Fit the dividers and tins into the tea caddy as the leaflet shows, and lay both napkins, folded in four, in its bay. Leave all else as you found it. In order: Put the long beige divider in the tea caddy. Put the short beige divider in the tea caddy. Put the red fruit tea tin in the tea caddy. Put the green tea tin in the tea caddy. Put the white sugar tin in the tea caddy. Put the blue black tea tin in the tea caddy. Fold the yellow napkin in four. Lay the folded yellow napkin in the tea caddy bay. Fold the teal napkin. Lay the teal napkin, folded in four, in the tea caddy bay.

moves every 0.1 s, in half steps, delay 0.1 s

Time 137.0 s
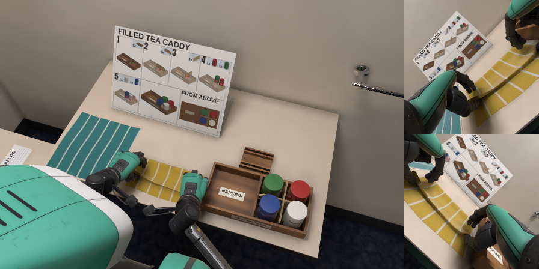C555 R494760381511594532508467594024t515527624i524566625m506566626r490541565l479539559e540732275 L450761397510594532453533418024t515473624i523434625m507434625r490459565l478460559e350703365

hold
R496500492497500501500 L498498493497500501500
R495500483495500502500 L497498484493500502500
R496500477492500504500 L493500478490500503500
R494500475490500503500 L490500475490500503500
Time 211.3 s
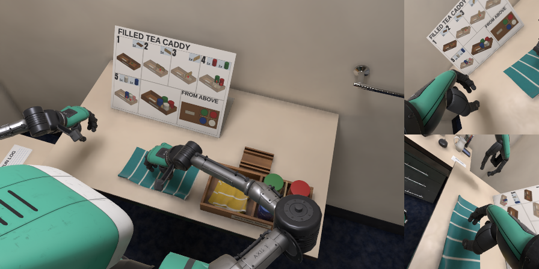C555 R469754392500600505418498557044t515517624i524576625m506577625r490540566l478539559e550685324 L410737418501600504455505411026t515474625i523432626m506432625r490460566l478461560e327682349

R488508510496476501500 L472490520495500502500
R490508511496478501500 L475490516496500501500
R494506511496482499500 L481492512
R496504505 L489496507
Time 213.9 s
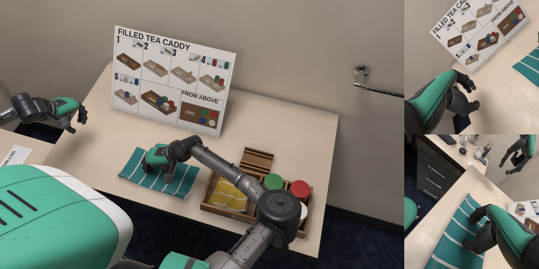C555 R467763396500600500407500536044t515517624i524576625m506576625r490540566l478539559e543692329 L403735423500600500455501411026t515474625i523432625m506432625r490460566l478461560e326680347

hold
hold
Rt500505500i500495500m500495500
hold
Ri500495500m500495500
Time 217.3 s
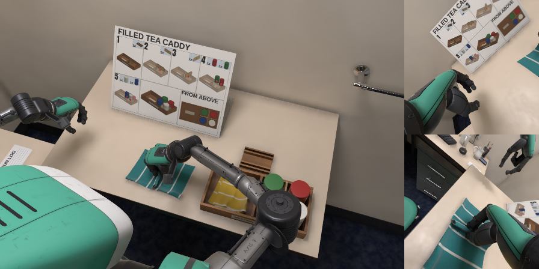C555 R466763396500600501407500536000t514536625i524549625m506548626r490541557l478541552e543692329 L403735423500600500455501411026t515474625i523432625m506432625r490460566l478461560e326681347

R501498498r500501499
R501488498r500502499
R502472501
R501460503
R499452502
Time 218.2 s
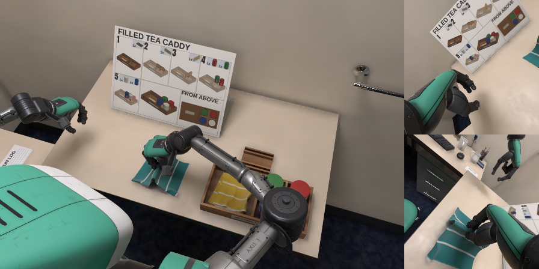C555 R467750396500600501407500536000t514536625i524549625m506549626r490543556l478542551e545687328 L403735423500600500455501411026t515474625i523432626m506432625r490460566l478461560e326681347

R499448497
R501448498
R501450498
R501454498
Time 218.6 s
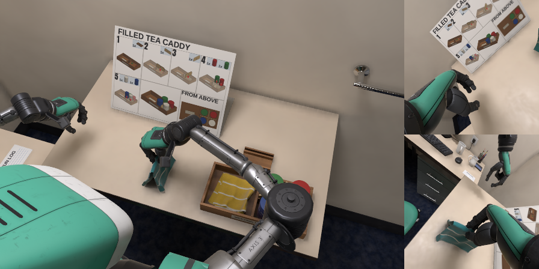C555 R467739396500600500407500536000t514536625i524549625m506549626r490543556l478542551e547682328 L403735423500600500455501411026t515474625i523432625m506432625r490460566l478461560e326681347

R501460498e503478499
R500466500
R500470500
R500482500
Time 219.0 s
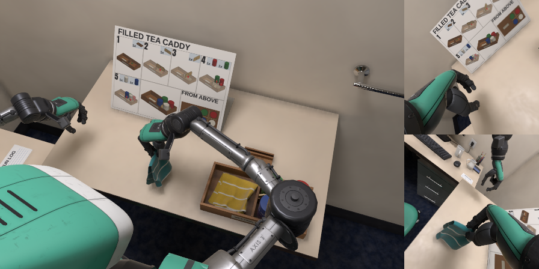C555 R467730395500600500407500536000t514536625i524549625m506549626r490543556l478542551e547678328 L403735423500600500455501411026t515474625i523432626m506432625r490460566l478461560e326680347

hold
hold
hold
hold
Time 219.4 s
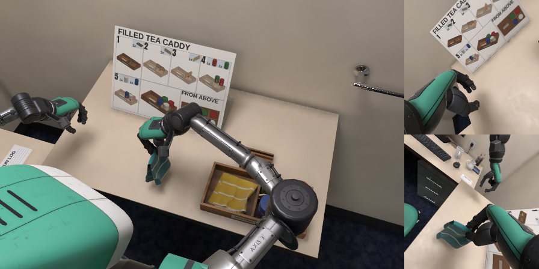C555 R467728395500600500407500536000t514536625i524549625m506549626r490543556l478542551e547677328 L403735423500600500455501411026t515474625i523432625m506432625r490460566l478461560e326680347

hold
hold
hold
R500500500500502500500
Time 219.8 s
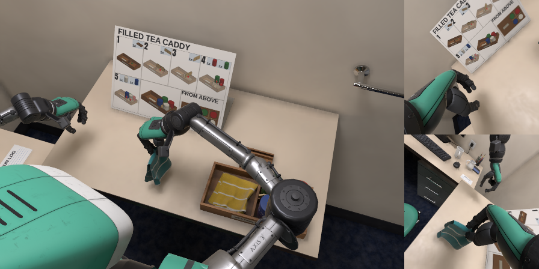C555 R467728395500600500407500536000t514536625i524549625m506549626r490543556l478542551e547677328 L403735423500600500455501411026t515474625i523432625m506432625r490460566l478461560e326680347

hold
hold
hold
hold
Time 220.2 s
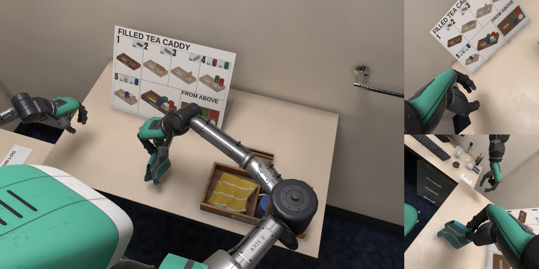C555 R467728395500600500407500537000t514536625i524549625m506549626r490543556l478542551e547677328 L403735423500600500455501411026t515474625i523432625m506432625r490460566l478461560e326680347

hold
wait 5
R507496505500504500500
R516494508502508501500
R523494513502512501500
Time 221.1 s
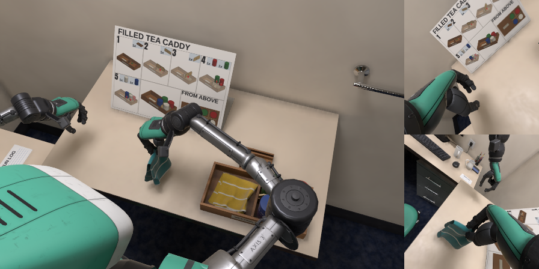C555 R467728396500600500408500538000t514536625i524549625m506549626r490543556l478542551e547677328 L403735423500600500455501411026t515474625i523432626m506432625r490460566l478461560e326680347

R528494512502514501500
R528494512503516499500
R528494510503516499500
R529494513503518499500
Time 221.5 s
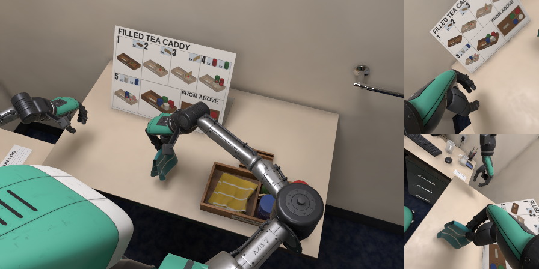C555 R473727399500600501412500547000t514536625i524549625m506549626r490543556l478542551e550676325 L403735423500600500455501411026t515474625i523432626m506432625r490460566l478461560e326680347

R531494515504520501500
R535494515504520499500e514488484
R538494512504520499500 Le501496503
R538494514504522499500
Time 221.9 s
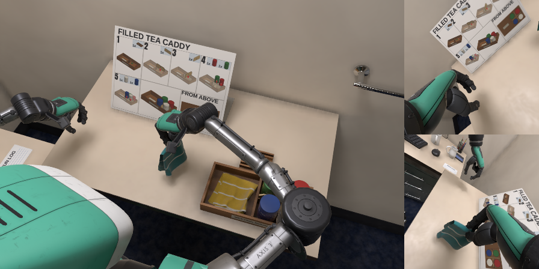C555 R480726402501600504420498560000t514536625i524549625m506549626r490543556l478542551e553674321 L403735423500600500455500411026t515474625i523432626m506432625r490460566l478461560e326681348

R538492514504522499500 L500496500500500500500
R538498512503522499500
R540498512504524501500
R542498513506526502500
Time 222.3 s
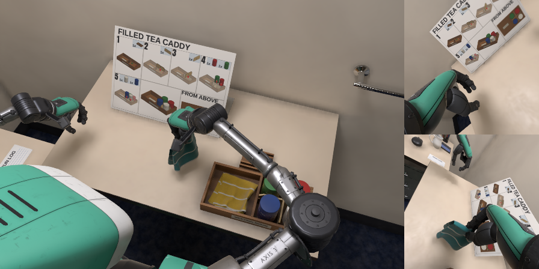C555 R488725404502600506430497571000t514536625i524549625m506549626r490543556l478542551e555673318 L403735423500600500455500411026t515474625i523432626m506432625r490460566l478461560e326680348

R540498512506526500500
R541496510506524500500
R542496509506524502500
R542498509506526502500
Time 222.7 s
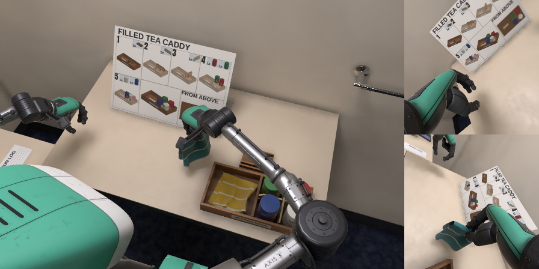C555 R496724407502599510444493583000t514536625i524549625m506549626r490543556l478542551e558673314 L403735423500600500455500411026t515474625i523432626m506432625r490460566l478461560e326680348

R540502508506528502500
R540502508508528501500e508496484
R542500509508526501500
R542498509508526503500
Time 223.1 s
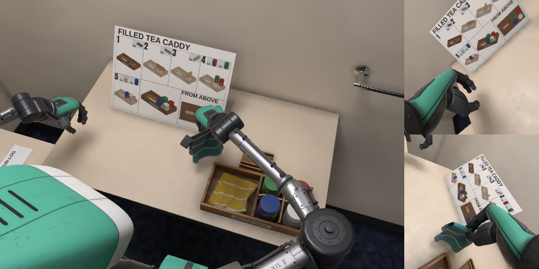C555 R505724409503599514462488592000t514536625i524549625m506549626r490543556l478542551e560673310 L403735423500600500455500411026t515474625i523432626m506432625r490460566l478461560e326680348

R540502506506528502500
R539500503506528500500
R539498503506526500500
R540500502508526503500
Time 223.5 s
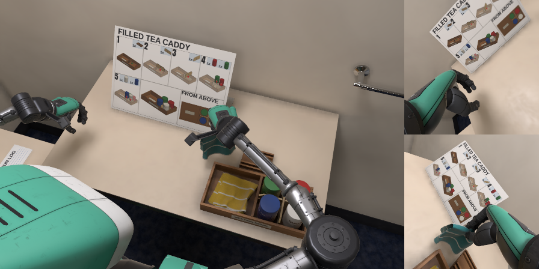C555 R515724411505598519483482597000t514536625i524549625m506549626r490543556l478542551e562674306 L403735423500600500455500411026t515474625i523432626m506432625r490460566l478461560e326680348

R540502502509526503500
R538504501509526503500
R538504501509526503500
R534510500509524503500
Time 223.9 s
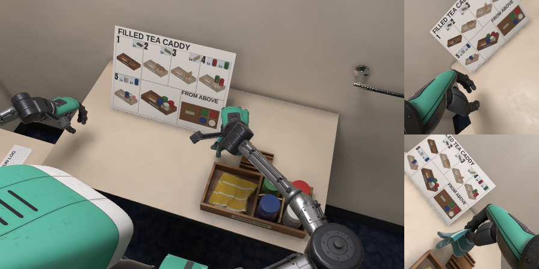C555 R523725412506597523500477597000t514536625i524549625m506548626r490543556l478542551e563676303 L403735423500600500455500411026t515474625i523432626m506432625r490460566l478461560e326680348

R532514499509524503500e503506491
R529516496509524503500
R527520491510522502500
R518530474513518500500
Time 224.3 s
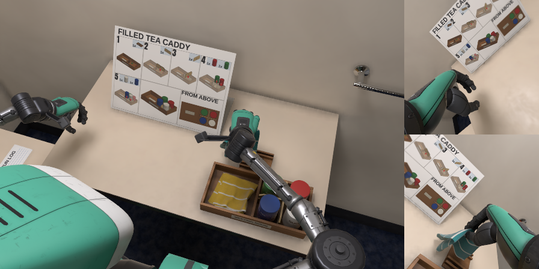C555 R530727412508595529518470594000t514536625i524549625m506548626r490543556l478542551e564677301 L403735423500600500455500411026t515474625i523432626m506432625r490460566l478461560e326680348

R510534461515512499500
R497530454513506498500
R489522454509502499500
R484518456507500498500
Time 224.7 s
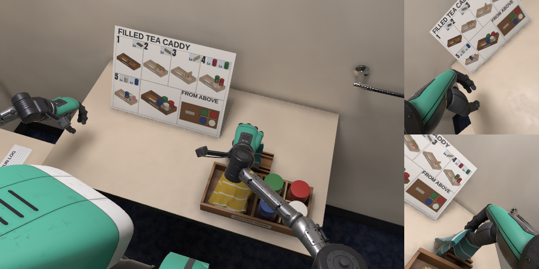C555 R532734404511592538527461588000t514536625i524549625m506549626r490543556l478542551e566682292 L403735423500600500455500411026t515474625i523432626m506432625r490460566l478461560e326680348

R481518459505500498500
R484518462505500498500
R488520464
R489518464503500499500
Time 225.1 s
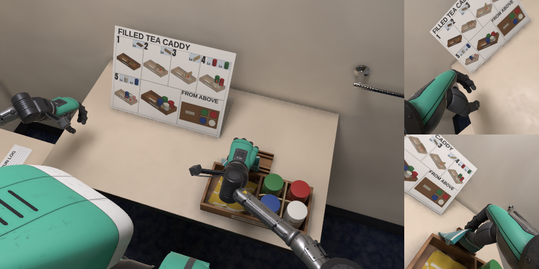C555 R528738395513590542526456586000t514536625i524549625m506549626r490543556l478542551e567684287 L403735423500600500455500411026t515474625i523432626m506432625r490460566l478461560e326680348

R490518469503500499500
R492516474
R495512479502500501500
R497506486
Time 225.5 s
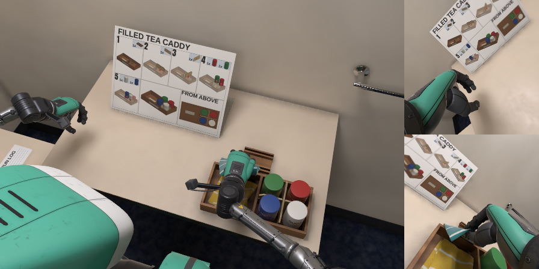C555 R526741389513589543526455585000t514536625i524549625m506549626r490543556l478542551e567686283 L403735423500600500455500411026t515474625i523432626m506432625r490460566l478461560e326680348

hold
hold
hold
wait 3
R498504495
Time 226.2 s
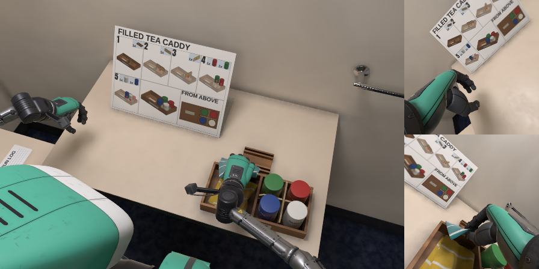C555 R526742388513589543526455585000t514536625i524549625m506549626r490543556l478542551e567686283 L403735423500600500455500411026t515474625i523432625m506432625r490460566l478461560e326680348

R494510487
R492514480e499496496
R492516476498500499500
R492516474497500501500
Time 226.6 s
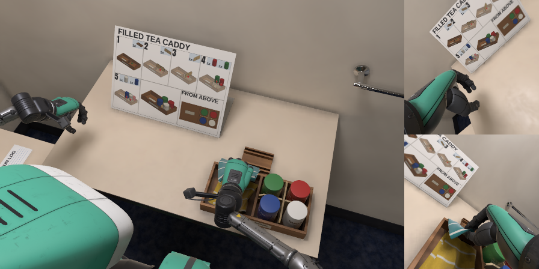C555 R525744385513589544526455585000t514536625i524549625m506549626r490543556l478542551e567686282 L403735423500600500455500411026t515474625i523432626m506432625r490460566l478461560e326680348

R491520471
R491518471497500501500
R491518471496500501500
R491518471493500502500
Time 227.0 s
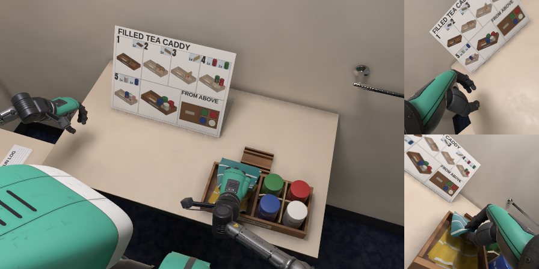C555 R523749378512590541527457586000t514536625i524549625m506549626r490543556l478542551e567686279 L403735423500600500455500411026t515474625i523432625m506432625r490460566l478461560e326680348

R489514471493500502500
R491514473493500502500
R494512476492500504500
R494510481490500503500
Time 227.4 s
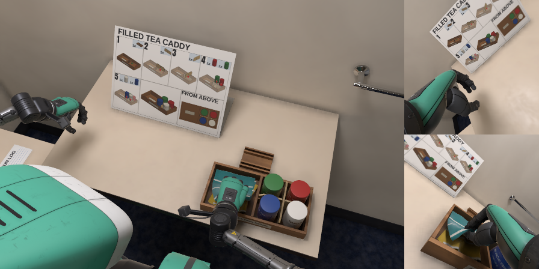C555 R521751373511592537527461588000t514536625i524549625m506549626r490543556l478542551e567686278 L403735423500600500455500411026t515474625i523432626m506432625r490460566l478461560e326680348

R497506486491500501500
R498502493496500501500
hold
R500500500
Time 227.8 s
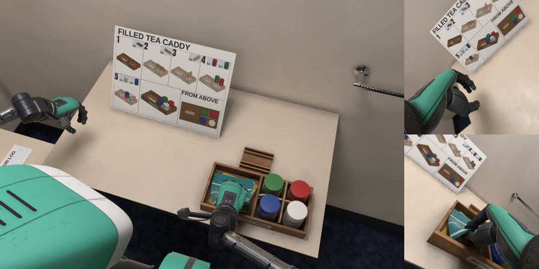C555 R521753370510594533528466590000t514536625i524549625m506549626r490543556l478542551e567686276 L403735423500600500455500411026t515474625i523432625m506432625r490460566l478461560e326680348

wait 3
R500500500497500501500t502512496i499496499m499495497r499500501
R500498500495500502500t501504498i501508502m500505499r499500503l500500502
R502498501492500504500t501494499i500512500m500515499r500499505l501497505
R503496499490500503500t501490500i500517500m500516500r500498505l501497507
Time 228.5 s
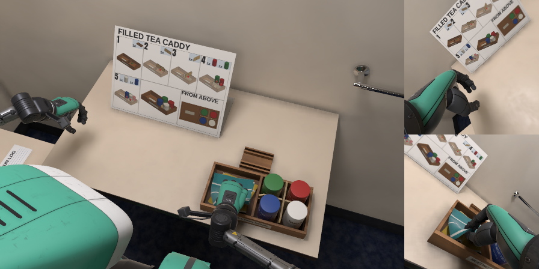C555 R521753370509595530528469591003t515537624i524554627m506555625r490543559l478541553e567685277 L403735423500600500455500411026t515474625i523432625m506432625r490460566l478461560e326680348

R504498499490502503500i500514499m500513500r500499504
R503498499489502502500l500500504
R503498499489500502500i500503500r500500502l500500502
R503496499488500504500r500500502
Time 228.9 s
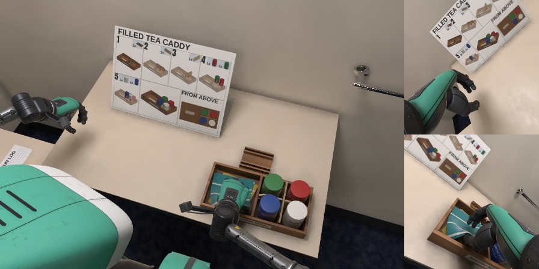C555 R521752370507597522529477593026t515527625i524568626m506567625r490542563l478539559e567684277 L403735423500600500455500411026t515474625i523432626m506432625r490460566l478461560e326680348

R503498499486500503500
R501498498486500503500r500499501
R501498498485500505500r500499501
R501498498485500505500
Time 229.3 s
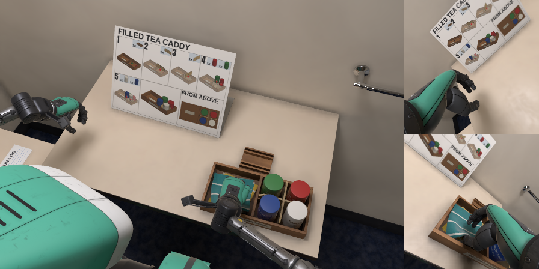C555 R521752369504599512530488595026t515526625i524568626m506567625r490541565l478539560e567683278 L403735423500600500455500411026t515474625i523432626m506432625r490460566l478461560e326680348

R499498496486500503500r500499501
R498498495486500503500
R497498497487500506500
R499498497487500506500
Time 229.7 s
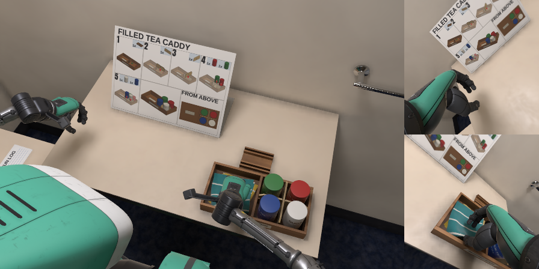C555 R521752368500600502530498595026t515526625i524568626m506567625r490540566l479539560e567683280 L403735423500600500455500411026t515474625i523432625m506432625r490460566l478461560e326680348

R499500496486500503500
R498500495486500503500
R496500492488500504500
R497500490489500502500
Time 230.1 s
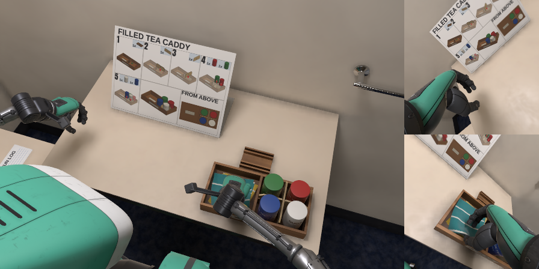C555 R520752367497600493530507595026t515526625i524568626m506567625r490540566l479539560e567682281 L403735423500600500455500411026t515474625i523432625m506432625r490460566l478461560e326680348

R497500490490500503500
R497498490490500503500
R497498490492500504500
R497500490493500502500
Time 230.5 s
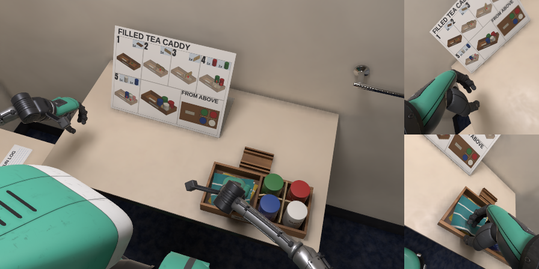C555 R520752364495599485530515594026t515526625i524568626m506567625r490540566l479539560e567682282 L403735423500600500455500411026t515474625i523432625m506432625r490460566l478461560e326680348

hold
R499500497
hold
hold
R500480500
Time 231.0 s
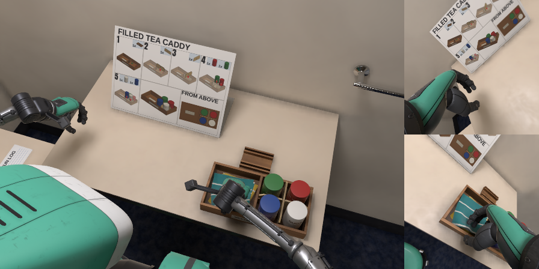C555 R519752363495599484530517594026t515526625i524568626m506567625r490540566l479539560e567682282 L403735423500600500455500411026t515474625i523432626m506432625r490460566l478461560e326680348

R501460498e502482494
R504446495497500501500
R507440492495500502500
R514436484493500502500
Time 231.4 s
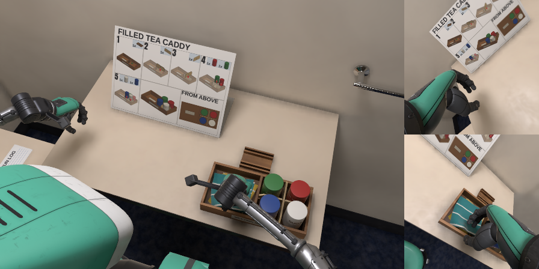C555 R520744363494598483530518594026t515526625i524568626m506567625r490540566l479539560e568679281 L403735423500600500455500411026t515474625i523432626m506432625r490460566l478461560e326680348

R521440478493500502500
R522450474493500502500
R522462474493500502500
R514478484
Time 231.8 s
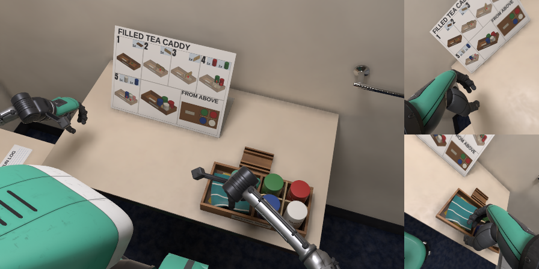C555 R524731357493597478530523593026t515526625i524568626m506567625r490540566l479539560e568676273 L403735423500600500455500411026t515474625i523432626m506432625r490460566l478461560e326680348

hold
hold
hold
hold
